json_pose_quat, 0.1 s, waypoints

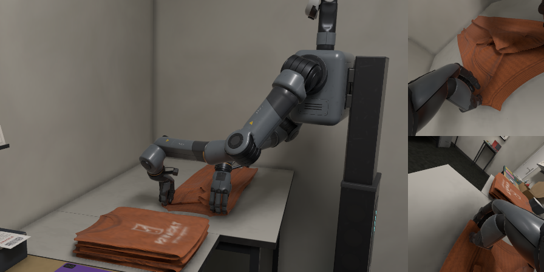R 332 191 18, 0 -2 -100, -22 98 -2, 18, tips 17 31 122, 25 64 123, 6 68 123, -14 66 121. L 550 239 18, 0 -1 -100, -21 98 -1, 14, tips 18 -35 121, 25 -65 123, 6 -67 123, -14 -66 121. Base. Camera -246 1481 550, 45 -87 -18, -89 -46 3
{"right": {"position": [0.332, 0.191, 0.018], "rotation": [0.002, 0.109, -0.994, 0.010], "gripper": 0.018, "thumb": [0.017, 0.031, 0.122], "index": [0.025, 0.064, 0.123], "middle": [0.006, 0.068, 0.123], "ring": [-0.014, 0.066, 0.121]}, "left": {"position": [0.550, 0.239, 0.018], "rotation": [0.001, -0.108, 0.994, -0.003], "gripper": 0.014, "thumb": [0.018, -0.035, 0.121], "index": [0.025, -0.065, 0.123], "middle": [0.006, -0.067, 0.123], "ring": [-0.014, -0.066, 0.121]}, "base": [0.000, 0.000, 0.000]}

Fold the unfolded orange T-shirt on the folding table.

{"right": {"position": [0.332, 0.190, 0.015], "rotation": [0.000, 0.104, -0.995, 0.006], "gripper": 0.000, "thumb": [0.018, 0.045, 0.118], "index": [0.024, 0.057, 0.121], "middle": [0.006, 0.063, 0.123], "ring": [-0.014, 0.064, 0.121]}, "left": {"position": [0.550, 0.239, 0.015], "rotation": [-0.004, -0.113, 0.994, 0.000], "gripper": 0.000, "thumb": [0.018, -0.045, 0.118], "index": [0.024, -0.057, 0.121], "middle": [0.006, -0.062, 0.122], "ring": [-0.014, -0.062, 0.121]}}
